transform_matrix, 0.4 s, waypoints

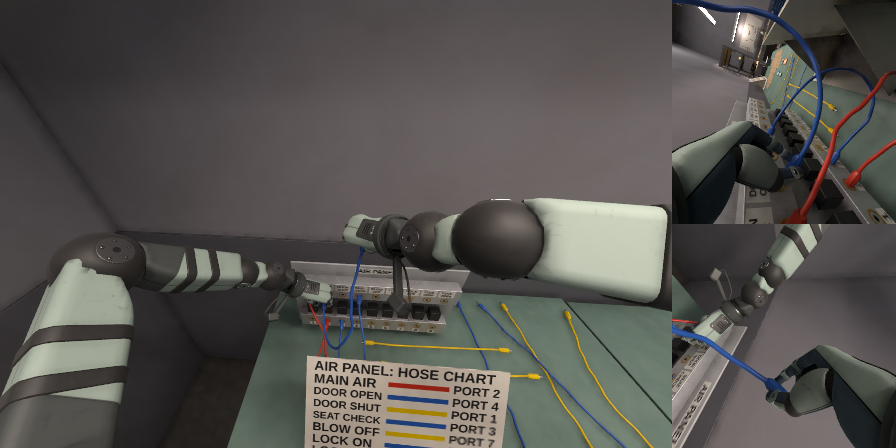R 492 -9 1304, 64 -14 -76, 37 92 14, 3, tips 12 28 104, 13 50 105, 6 38 52, -8 36 47. L 536 86 1029, 31 -13 -94, 0 99 -14, 4, tips 13 -27 105, 14 -48 106, 5 -38 53, -8 -36 47. Base. Camera 143 10 1598, 81 9 -58, 11 -99 0
right matrix: -0.679 0.367 0.636 0.492 0.368 0.920 -0.138 -0.009 -0.635 0.141 -0.760 1.304; gripper: 0.003; thumb: 0.012 0.028 0.104; index: 0.013 0.050 0.105; middle: 0.006 0.038 0.052; ring: -0.008 0.036 0.047
left matrix: -0.951 0.002 0.310 0.536 -0.041 0.990 -0.133 0.086 -0.307 -0.139 -0.941 1.029; gripper: 0.004; thumb: 0.013 -0.027 0.105; index: 0.014 -0.048 0.106; middle: 0.005 -0.038 0.053; ring: -0.008 -0.036 0.047
base: 0.000 0.000 0.000

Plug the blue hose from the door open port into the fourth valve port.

right gripper: 0.000; thumb: 0.014 0.039 0.101; index: 0.015 0.039 0.101
left matrix: -0.951 0.003 0.310 0.536 -0.041 0.990 -0.133 0.086 -0.307 -0.139 -0.941 1.029; gripper: 0.000; thumb: 0.015 -0.039 0.102; index: 0.016 -0.035 0.101; ring: -0.008 -0.035 0.048
